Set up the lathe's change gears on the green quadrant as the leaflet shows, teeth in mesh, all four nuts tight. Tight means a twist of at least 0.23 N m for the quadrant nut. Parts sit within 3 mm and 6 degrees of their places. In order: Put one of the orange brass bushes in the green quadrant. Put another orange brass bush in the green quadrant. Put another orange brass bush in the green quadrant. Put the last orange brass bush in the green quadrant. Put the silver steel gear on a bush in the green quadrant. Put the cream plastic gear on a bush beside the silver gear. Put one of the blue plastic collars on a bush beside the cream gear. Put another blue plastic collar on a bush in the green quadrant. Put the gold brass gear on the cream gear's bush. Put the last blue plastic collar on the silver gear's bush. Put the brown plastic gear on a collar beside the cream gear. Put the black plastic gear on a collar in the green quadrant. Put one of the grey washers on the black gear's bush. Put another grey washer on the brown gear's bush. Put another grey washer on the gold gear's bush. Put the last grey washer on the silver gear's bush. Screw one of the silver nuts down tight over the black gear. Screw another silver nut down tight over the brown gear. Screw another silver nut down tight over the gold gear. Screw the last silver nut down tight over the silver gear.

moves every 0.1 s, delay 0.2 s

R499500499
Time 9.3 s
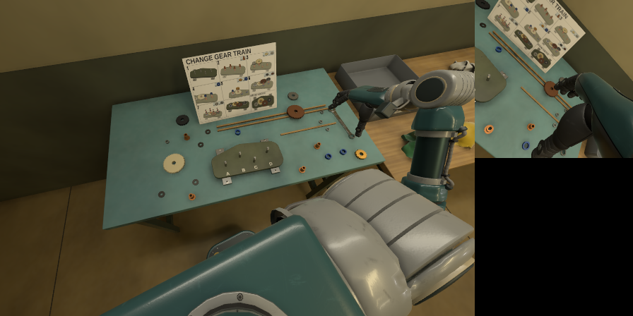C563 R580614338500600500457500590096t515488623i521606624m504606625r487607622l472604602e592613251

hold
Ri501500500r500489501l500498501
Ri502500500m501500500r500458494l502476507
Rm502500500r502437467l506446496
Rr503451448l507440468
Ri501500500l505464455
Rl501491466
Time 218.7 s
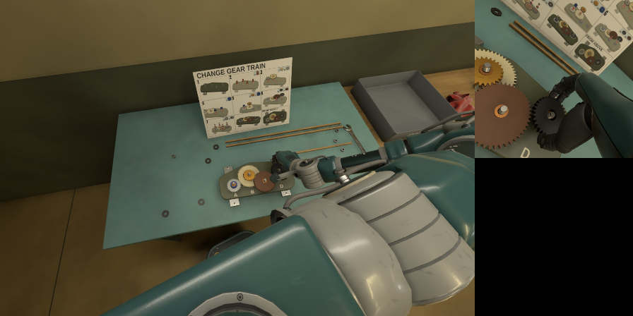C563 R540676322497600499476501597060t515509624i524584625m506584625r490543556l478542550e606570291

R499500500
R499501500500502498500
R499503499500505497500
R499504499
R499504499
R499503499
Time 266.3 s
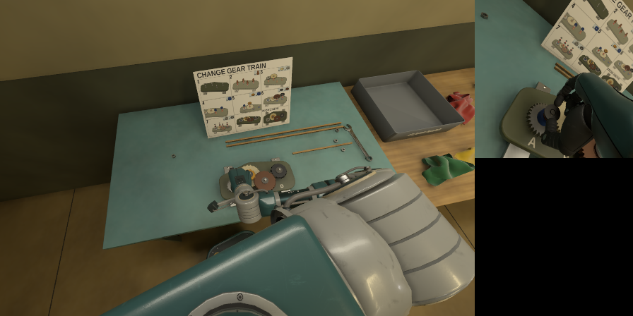C563 R495676307495599515481485597011t517528607i517565608m506545564r490542557l478541552e583614282

hold
R499500500
hold
R499500501
R499501501498500500500
R499501501495500499500
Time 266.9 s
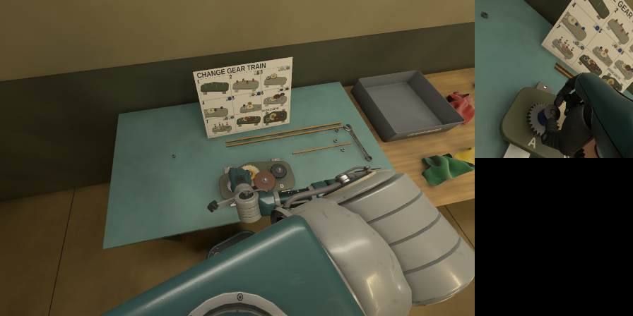C563 R494676307495599515481485597011t517528607i517565608m506545564r490542557l478541552e582614283

R499501501492500498500
R499501501491500498500
R499501500493500499500
R499501498496500499500
hold
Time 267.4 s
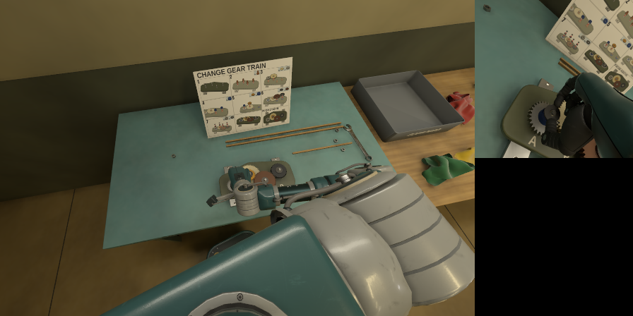C563 R494677308497600505481495598012t517528607i518564608m506545564r490542557l478541552e582613285

hold
hold
R499503498502500501500
R499506498504500502500
R499505497503500502500
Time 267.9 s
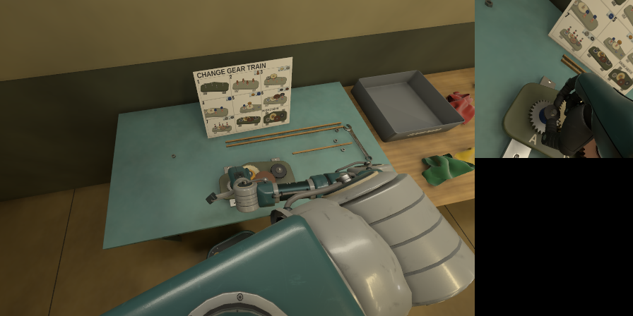C563 R494677307498600501481499598012t517528607i517564608m506545564r490542557l478541552e582613285

hold
hold
R499500499
hold
hold
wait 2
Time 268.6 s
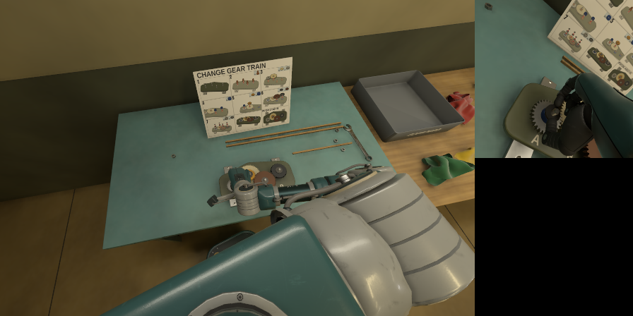C563 R494679307496600504481495598012t517528607i517565608m506545564r490542557l478541552e582614284

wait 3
Rt500502499
Rt500501500i500497499
R500500499t500499500i500501500
R500501499
Rt500498500i500502500
Rt500499500
hold
R500499499i500501500m500499504r500500502l500499502
R500498499m500499507r500500504l500499504
R499494499m500499507r500499503l500499503
R497487500m500500505r500500502
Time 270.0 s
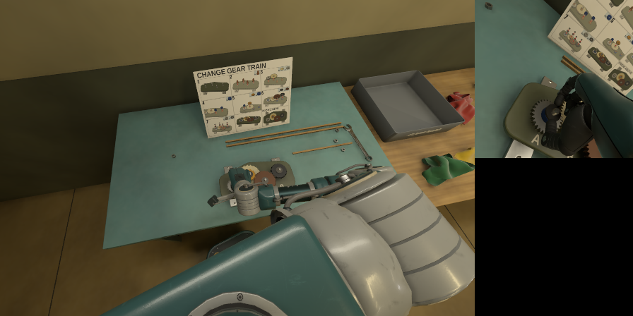C563 R494679307496600504481495598014t517527607i517567608m506544565r490542558l478541552e583614284

R487485505m500500503r500500502l500500502
R473488513
R460495519m500500501r500500502
R454501523500501499500r500500502l501500502e457518514
R452504525499501499500e453516515
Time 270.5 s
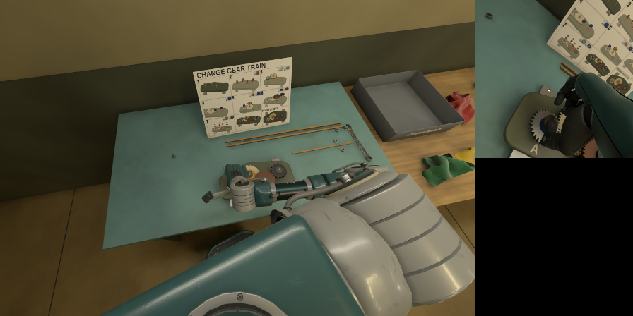C563 R491674309496600504481495598014t517526607i517567608m506543573r490541562l478540556e578616286

R453505526499501499500r500500502e453513514
R453506525499501499500r500499501l500499501e452511512
R453506525500502499500r500499501e451508511
R452506525499502500500e450504511
R452506525499502500500
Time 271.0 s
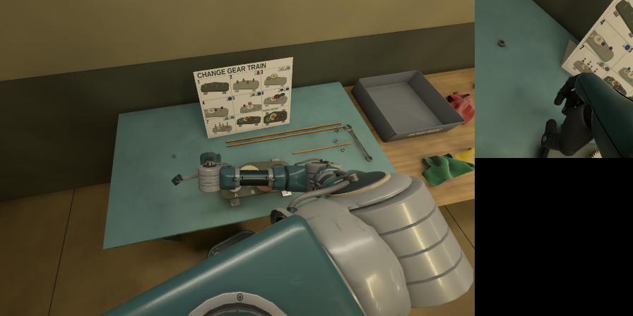C563 R465676323498600503483497598014t517527607i517568608m506544574r490541565l479540559e554624292

R453507525
R453507525500501499500
R454509525500501499500
R455512525
R466516519500501500500
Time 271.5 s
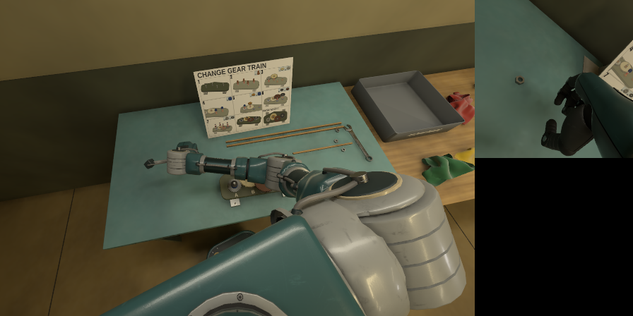C563 R441680337499600501485499599014t517527607i517568608m506544574r490540566l478539559e527624297

R480520511
R492517504e483494499
R498508500e493497501
R500501499
hold
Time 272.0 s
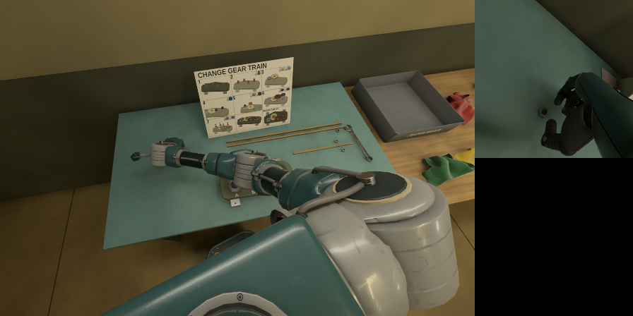C563 R426689345500600500487500599014t517527607i517568608m506544574r490540566l478539559e508619297

hold
hold
R499501499
R497506498
R495510498500499499500
R496511498
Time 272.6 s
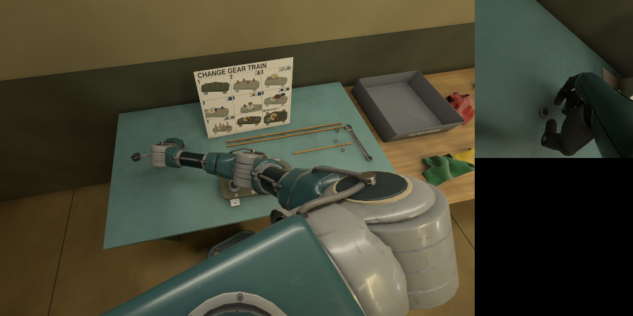C563 R426689345500600500487500599014t517527607i517568608m506544574r490540566l478539559e507619297

R497509499
R499506499
hold
hold
Rt501503500i500497500
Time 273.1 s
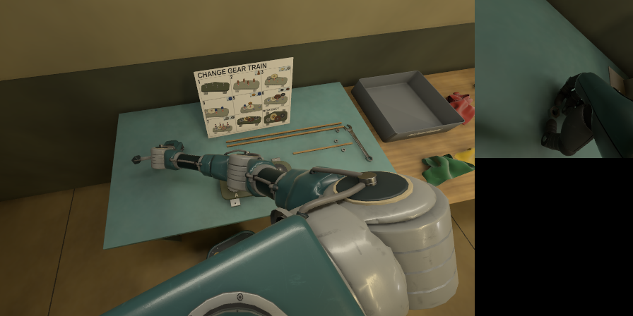C563 R424694345501600500486500599014t517527607i517567608m506544574r490540566l478539559e503618295

Rt500505500i500495500
hold
Rt500503500i500496501
Ri500496501
Rt501502500i501495501
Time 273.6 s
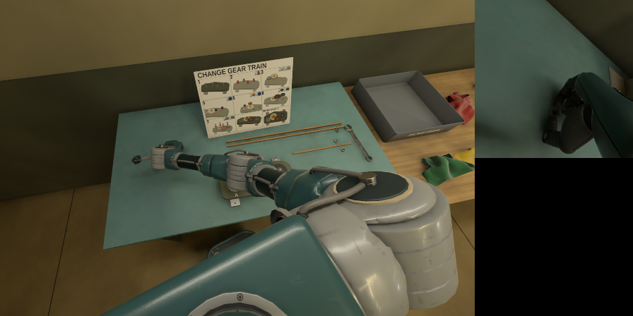C563 R424694345500600500486500599007t517531606i518563607m506543574r490540566l478539559e503618295

Rt500499499i500499499
Rt500502498i500498498m500500498r500500498l501501498
Rt500503498i500497498m500500497r500500497
Rt501504499i501496499m500500497l501500497
Rm500500497r500500497l500500498
R500498499t500504499i501495499m500500497r500500497l500500498
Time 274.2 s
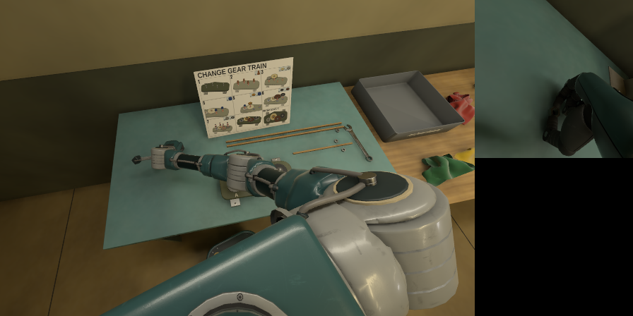C563 R424694345501600500486500599005t517532606i518561607m506544572r490540563l479540558e503618295

R500494499m500500497r500500497l500500498
R501488498t500504498m500500497r500500497l500501498e507497509
R506480497e515497514
R514474497m500500497r499501497l500501498e524500514
R529476494e538505510
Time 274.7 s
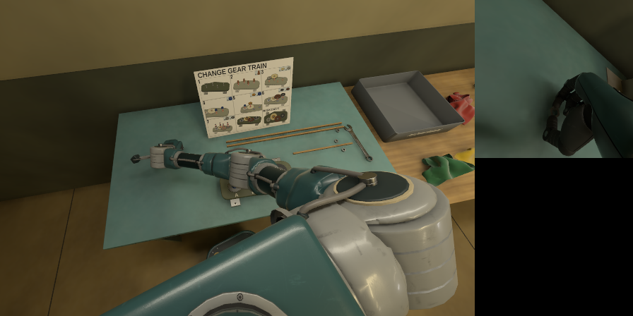C563 R425691345501600500486500599005t518532606i518560608m507544567r491540559l479540554e505618297

R542481490e550508507
R551487488m500501498r500501499l500501498e556510500
R554492488500501500500
R555495488
R554495489i501495497r500502499
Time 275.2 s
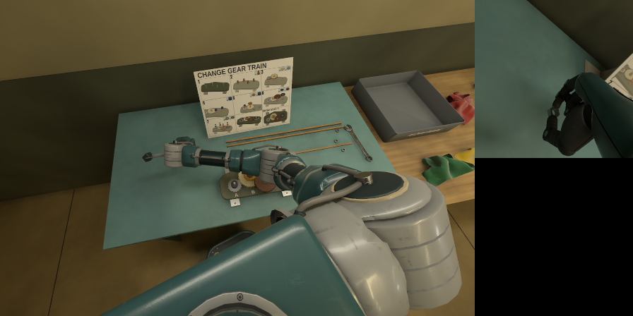C563 R443680341500600501486499599005t518532606i518560608m507544563r490541556l478542551e526621301

R552496489
R551496488500501500500
R551496488e551488494
R552496487e551483495
R553495488
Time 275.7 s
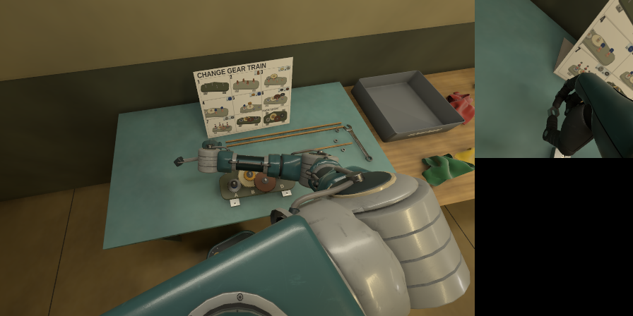C563 R471678336500600501488499599005t518532606i519560608m507545563r490543556l478542551e554621297

R553494488500501500500
R553494488
R553495488
R553495489e545461493
R553495489500501500500e542456494
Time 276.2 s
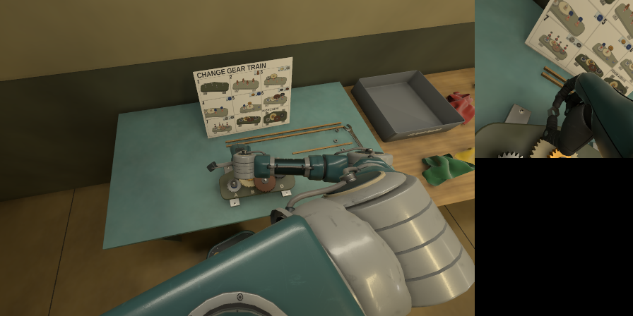C563 R499675330500600501488499599005t518532606i519560608m507545563r490543556l478542551e580610293

R553495488e538452494
R553495488
R552496488500500500500
R549498488
R538502490
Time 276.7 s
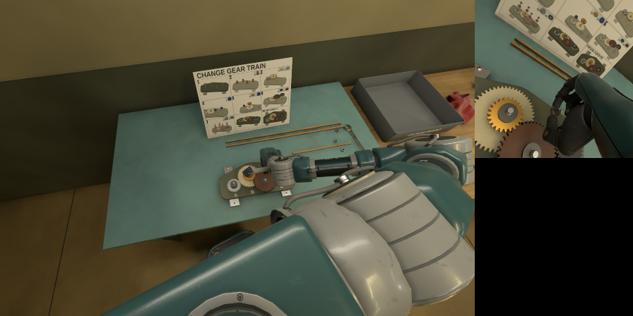C563 R527673325499600501489499599005t518532606i519560608m507545563r490543556l478542551e600588289

R525505493
R512504496
hold
hold
hold
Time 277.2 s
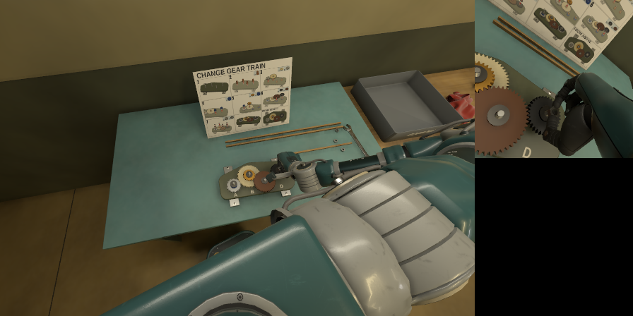C563 R541674321499600501489499599005t518532606i519560608m507545563r490543556l478542551e607573288

hold
R499500500501500500500
R499502500505500501500
R499503499508500501500
R499504498510500501500
R498503499510500502500
R498503499
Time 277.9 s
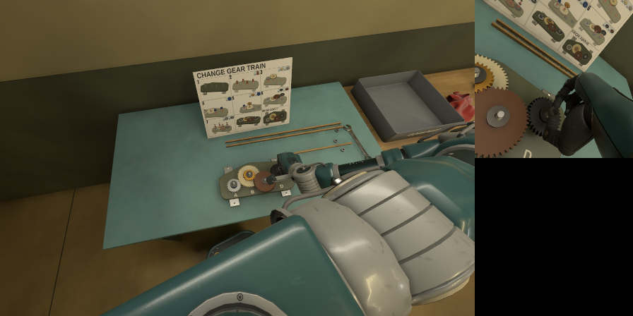C563 R541675322498600507489493599005t518532606i519560608m507545563r490543556l478542551e607574287

R499503499
hold
R499501499
R499501500t500503499i500494497
hold
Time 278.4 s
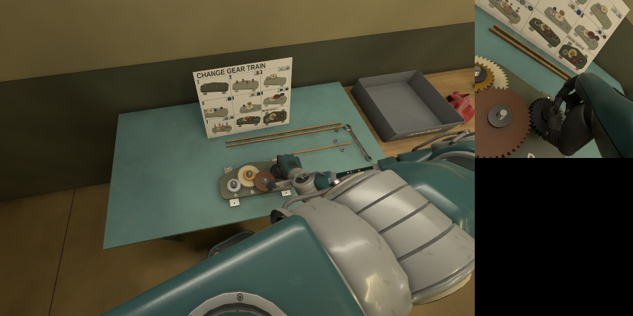C563 R541677322496599516490484598005t518533606i519561608m507545563r490543556l478542551e607578285

R499500501
hold
R499500502
R499500503
R499500502496500499500
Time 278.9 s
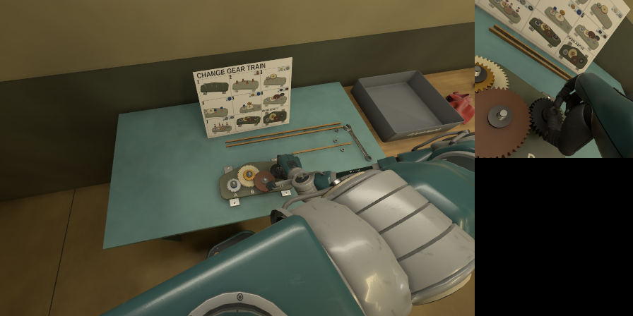C563 R541677322496599516490484598005t518532606i518560608m507545563r490543556l478542551e607578286

R499500502493500499500
R499500502491500499500
R499500502491500499500
R499500501
R499500500
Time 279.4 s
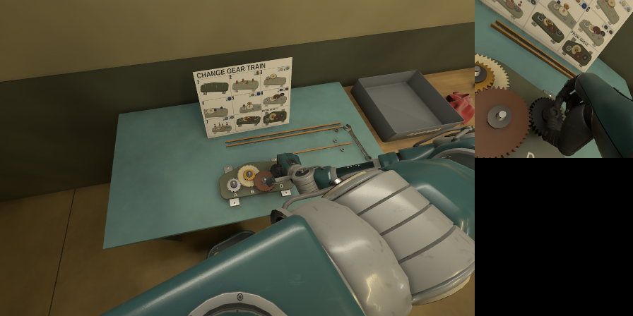C563 R541677323497600507489492599005t518532606i518559607m507545563r490543556l478542551e607576287

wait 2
Rt500503499i501497499
R499500499t500501500i500499500
R499500495499500499500t500499500i500501500
R500501491498500499500t500498500i500501500
R503501486497500499500t500497500i500501499
R507501482t500497500i500501499
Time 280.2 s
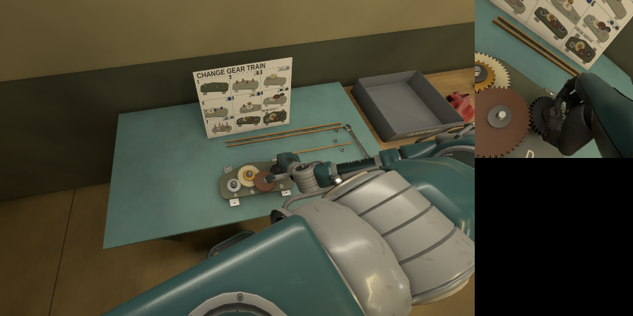C563 R541677322498600503489497599006t518531607i518561608m507545563r490543556l478542551e607575288

R508502482498500499500t499494500i499503499m500499502r500499502l500499501
R507502484t499490500i499506498m500499506r500498504l500498504
R503501485t498490501i499506497m500498507r500496505l501497504
R500500485500500500500t499494500i500505498m500500506r500499506l501499505
R497499486i500502498m500500505r500500504
